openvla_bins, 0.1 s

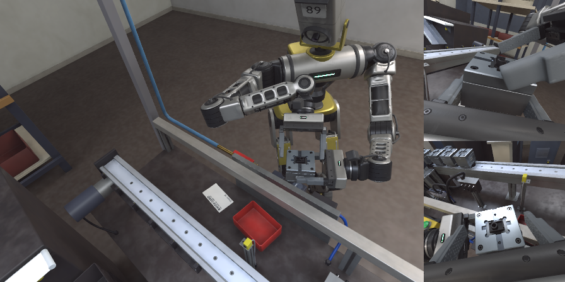R 264 40 775, -8 99 -12, -97 -4 26, 101. L 273 83 808, -95 2 32, 21 -72 66, 80. Camera 967, -16 -69 -71

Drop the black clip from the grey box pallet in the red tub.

127 121 122 130 128 127 234 128 128 128 128 128 128 162
